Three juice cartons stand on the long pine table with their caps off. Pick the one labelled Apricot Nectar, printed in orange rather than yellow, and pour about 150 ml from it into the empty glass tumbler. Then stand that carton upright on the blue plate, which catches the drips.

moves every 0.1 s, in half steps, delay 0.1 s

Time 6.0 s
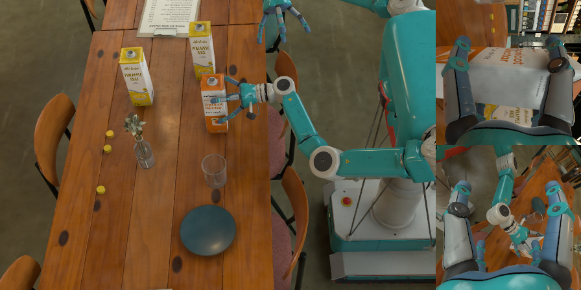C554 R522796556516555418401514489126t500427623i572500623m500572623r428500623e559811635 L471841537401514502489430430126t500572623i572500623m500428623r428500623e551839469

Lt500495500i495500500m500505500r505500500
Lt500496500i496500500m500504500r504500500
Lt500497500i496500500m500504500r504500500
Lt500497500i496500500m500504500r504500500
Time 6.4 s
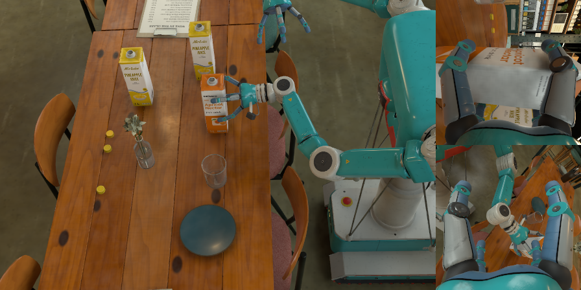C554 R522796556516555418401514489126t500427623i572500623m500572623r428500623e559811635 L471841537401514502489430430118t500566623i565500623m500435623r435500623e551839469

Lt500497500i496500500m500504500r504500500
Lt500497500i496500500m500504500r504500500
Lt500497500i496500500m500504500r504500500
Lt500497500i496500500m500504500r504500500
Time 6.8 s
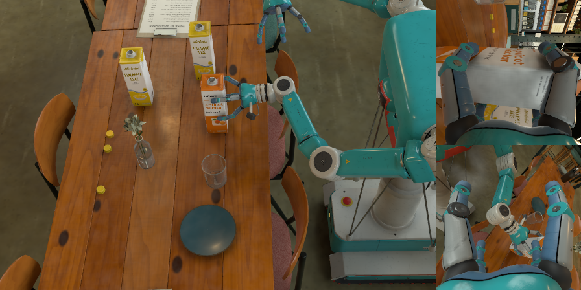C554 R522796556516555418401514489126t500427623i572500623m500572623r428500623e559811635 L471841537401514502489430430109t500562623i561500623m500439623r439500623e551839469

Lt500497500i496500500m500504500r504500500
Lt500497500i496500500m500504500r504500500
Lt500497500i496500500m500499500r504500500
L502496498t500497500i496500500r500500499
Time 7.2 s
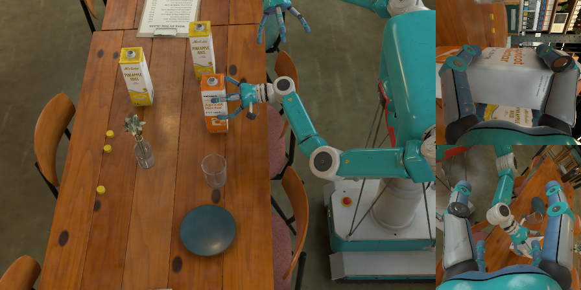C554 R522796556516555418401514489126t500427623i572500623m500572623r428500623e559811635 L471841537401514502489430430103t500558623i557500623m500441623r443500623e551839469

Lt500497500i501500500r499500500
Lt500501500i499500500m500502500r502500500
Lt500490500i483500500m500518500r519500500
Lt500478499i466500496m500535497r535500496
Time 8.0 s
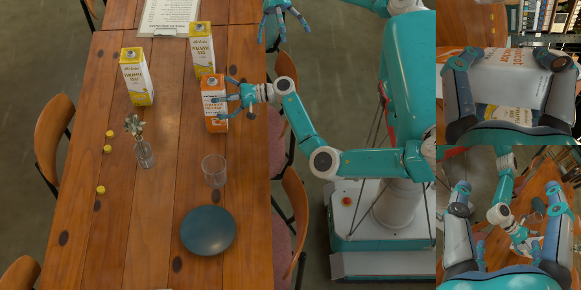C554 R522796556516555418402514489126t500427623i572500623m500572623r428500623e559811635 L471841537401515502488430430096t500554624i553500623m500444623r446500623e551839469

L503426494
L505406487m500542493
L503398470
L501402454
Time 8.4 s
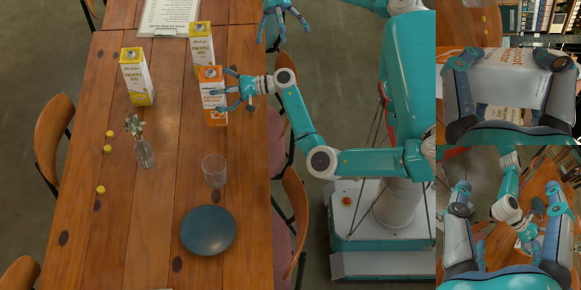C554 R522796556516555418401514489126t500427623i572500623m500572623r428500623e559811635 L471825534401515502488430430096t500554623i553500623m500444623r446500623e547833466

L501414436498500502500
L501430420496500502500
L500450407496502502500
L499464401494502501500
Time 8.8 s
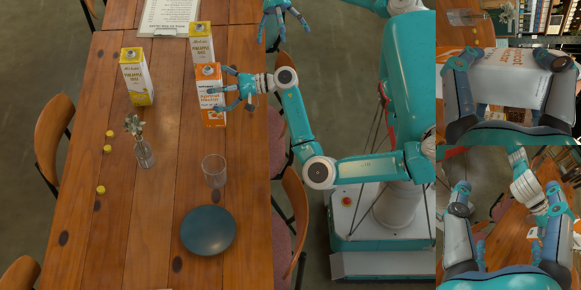C554 R522796556516555418402514489126t500427623i572500623m500572623r428500623e559811635 L470811517401515503487428432096t500554623i553500623m500444623r446500623e544830452

L499476399490500501500
L499480397488500501500
L499490395486502500500
L499494395486502500500
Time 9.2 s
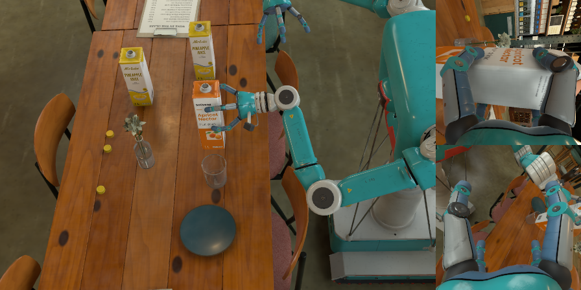C554 R522796556516555418402514489126t500427623i572500623m500572623r428500623e559811635 L469808495401516503486422439096t500554623i553500623m500444623r446500623e545831432

L499500397484500502500
L499504397482500502500
L501510398478500502500
L501514401474502501500
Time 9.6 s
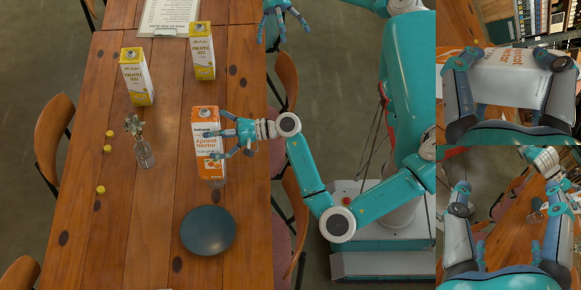C554 R522796556516555418402514489126t500427623i572500623m500572623r428500623e559811635 L469811473401516501486415450096t500554623i553500623m500444623r446500623e552830413

L501524416470502501500
L501532434466500500500
L502540464464500500500
L501542488464500502500
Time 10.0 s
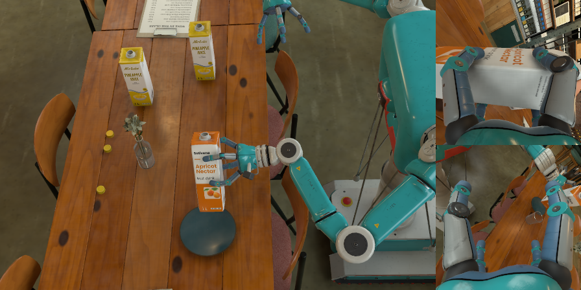C554 R522796556516555418402514489126t500427623i572500623m500572623r428500623e559811635 L468819458401516498485405472096t500554623i553500623m500444623r446500623e559828400

L504546500464502502500
L504546500464502502500
L504544498464500502500
L502544496462500502500
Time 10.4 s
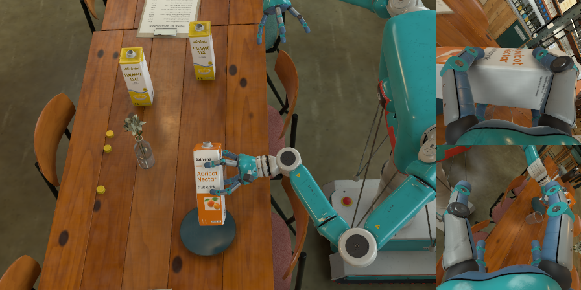C554 R522796556516555418402514489126t500427623i572500623m500572623r428500623e559811635 L469831458401515496485401497096t500554623i553500623m500444623r446500623e560830400

L502540496466502500500
L503534494470502501500
L502524496476502501500
L502516496482500502500
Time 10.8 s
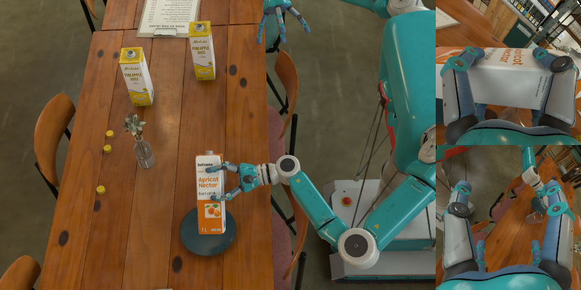C554 R522796556516555418402514489126t500427623i572500623m500572623r428500623e559811635 L468840457401514494485403519096t500554623i553500623m500444623r446500623e561831400

L502504498488500501500
hold
L504490500
hold
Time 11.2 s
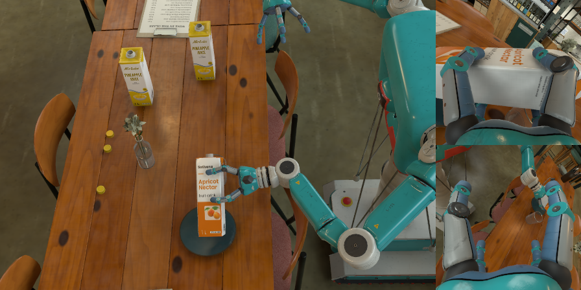C554 R522796556516555418402514489126t500427623i572500623m500572623r428500623e559811635 L468841457401514494485404523096t500554623i553500623m500444623r446500623e561831400

L504492500496500502500
L502500496484500502500
L501506494470502503500
L501504492466502502500
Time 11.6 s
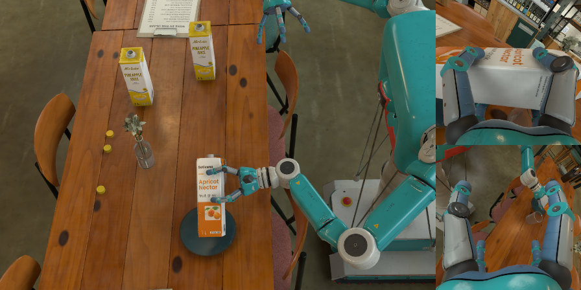C554 R522796556516555418402514489126t500427623i572500623m500572623r428500623e559811635 L468843456401513493486405529097t500554623i553500623m500444623r446500623e561831400

L501494492468502503500
L503488494470500503500
L502488496474500501500
L502486500478502502500
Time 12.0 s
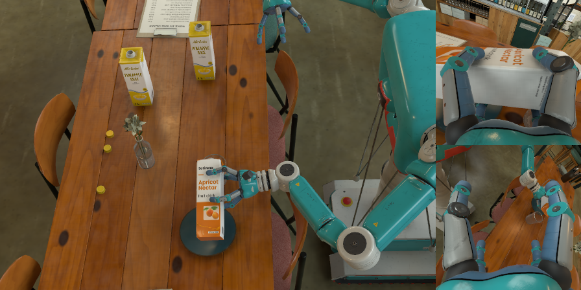C554 R522796556516555418402514489126t500427623i572500623m500572623r428500623e559811635 L468843455401510491487414549097t500554623i553500623m500444623r446500623e560829399

L502482500480502502500
Lt500469495i456500489m500546490r545500489
hold
hold
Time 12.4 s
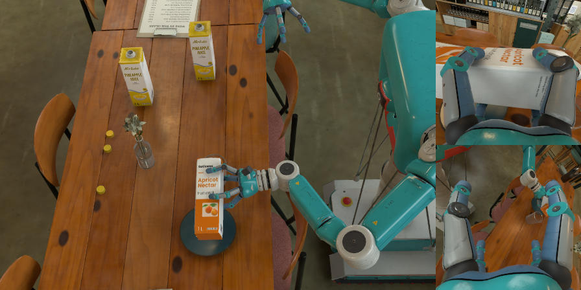C554 R522796556516555418402514489126t500427623i572500623m500572623r428500623e559811635 L468842455401510492487419557096t500553623i553500623m500444623r446500623e560826398

L502492500
hold
L504490500
hold
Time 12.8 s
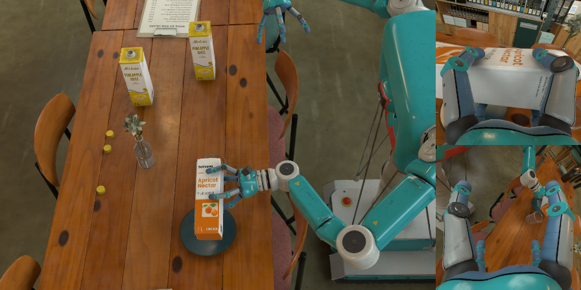C554 R522796556516555418402514489126t500427623i572500623m500572623r428500623e559811635 L468842455401510492487419557096t500553623i553500623m500444623r446500623e560826398

hold
hold
hold
hold
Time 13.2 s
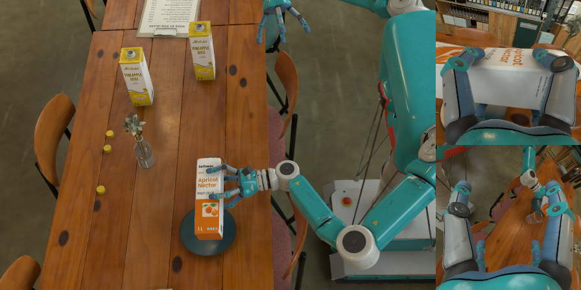C554 R522796556516555418402514489126t500427623i572500623m500572623r428500623e559811635 L468841455401510492487419557096t500553623i553500623m500444623r445500623e560826398

hold
hold
hold
L502490500494500501500
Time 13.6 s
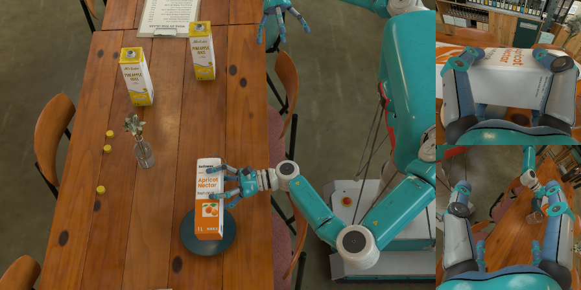C554 R522796556516555418402514489126t500427623i572500623m500572623r428500623e559811635 L468841455401510492487419557096t500553623i553500623m500444623r446500623e560826398

L502488500492500503500
L502488500490500503500
L504488500490500501500
L504488500492500501500
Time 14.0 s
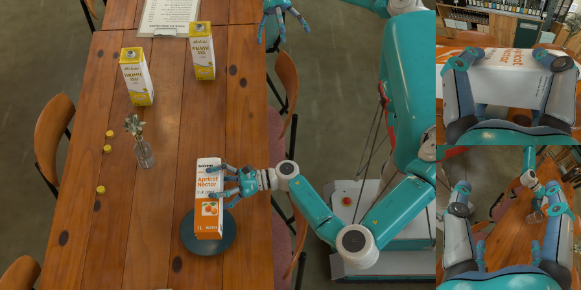C554 R522796556516555418402514489126t500427623i572500623m500572623r428500623e559811635 L468841454401509491488422561096t500553623i553500623m500444623r445500623e559825398

L504490500
hold
L502492500496500502500
L502490500
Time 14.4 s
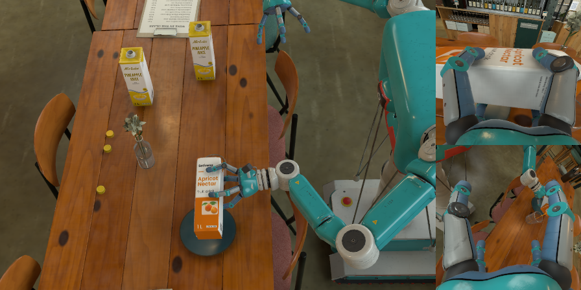C554 R522796556516555418402514489126t500427623i572500623m500572623r428500623e559811635 L468840454401509491488423563096t500553623i553500623m500444623r445500623e559825398

hold
hold
hold
hold
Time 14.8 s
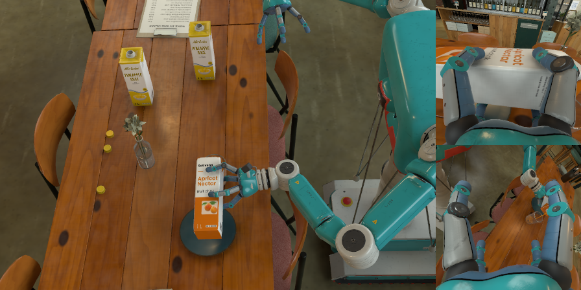C554 R522796556516555418402514489126t500427623i572500623m500572623r428500623e559811635 L468840454401508491488423563096t500553623i553500623m500444623r445500623e559825398

hold
L504492498496500502500
hold
hold
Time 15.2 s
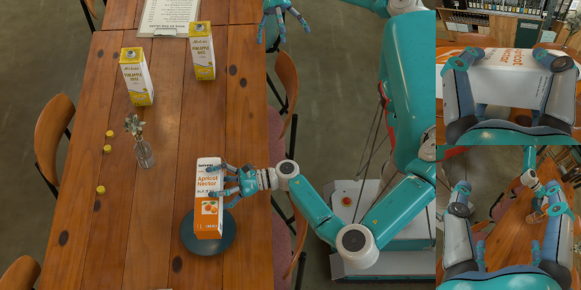C554 R522796556516555418402514489126t500427623i572500623m500572623r428500623e559811635 L468840454401508491488424563096t500553623i553500623m500444623r445500623e559825398

hold
L502492500
L502490500496502502500
hold
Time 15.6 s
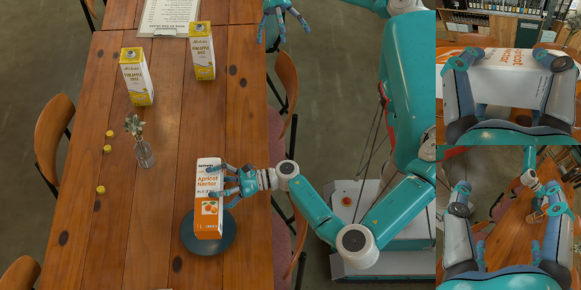C554 R522796556516555418402514489126t500427623i572500623m500572623r428500623e559811635 L468840454401508492488424564096t500553623i553500623m500444623r445500623e559824398

hold
hold
hold
hold
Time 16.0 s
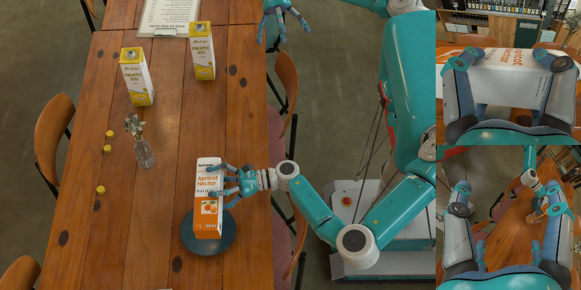C554 R522796556516555418402514489126t500427623i572500623m500572623r428500623e559811635 L468840454401508492489424564096t500553623i553500623m500444623r445500623e559824398

hold
hold
hold
L504490500496500502500
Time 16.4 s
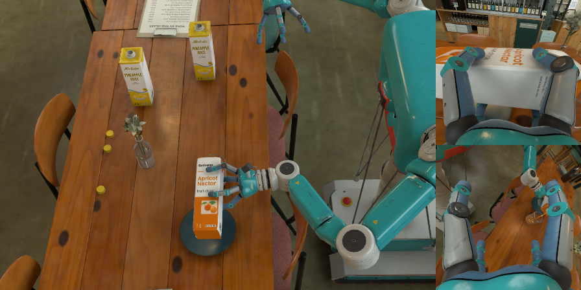C554 R522796556516555418402514489126t500427623i572500623m500572623r428500623e559811635 L468840454401508492489424564096t500553623i553500623m500444623r445500623e559824398

L504490500492500501500
L502490500
L502490500494500501500
hold
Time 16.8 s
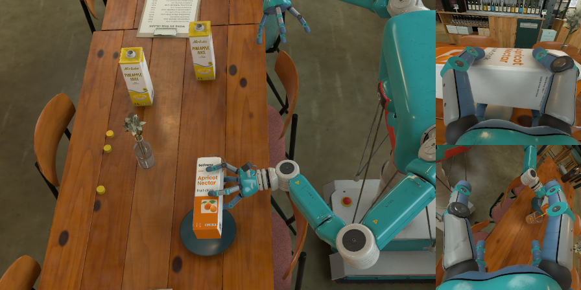C554 R522796556516555418402514489126t500427623i572500623m500572623r428500623e559811635 L468839454401508492489426567096t500553623i553500623m500444623r445500623e559824398

hold
hold
hold
hold
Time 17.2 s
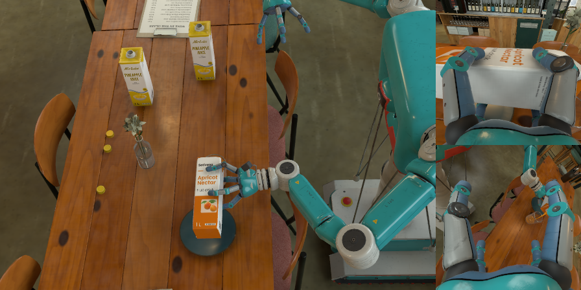C554 R522796556516555418402514489126t500427623i572500623m500572623r428500623e559811635 L468839454401508492489427567096t500553623i553500623m500444623r445500623e559824398

hold
L504490500496500502500
hold
hold
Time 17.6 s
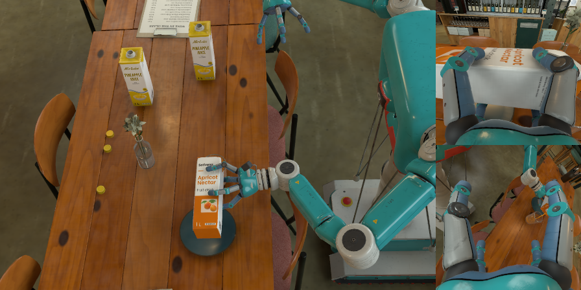C554 R522796556516555418402514489126t500427623i572500623m500572623r428500623e559811635 L468839454401508492489427568096t500553623i553500623m500444623r445500623e559823398

hold
hold
L502492502
hold
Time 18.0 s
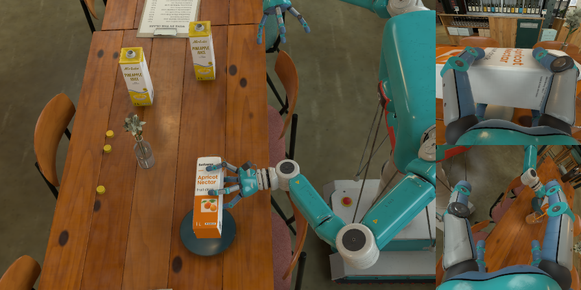C554 R522796556516555418402514489126t500427623i572500623m500572623r428500623e559811635 L468839454401508492489427568096t500553623i553500623m500444623r445500623e559823398

L502492500496500502500
hold
hold
hold
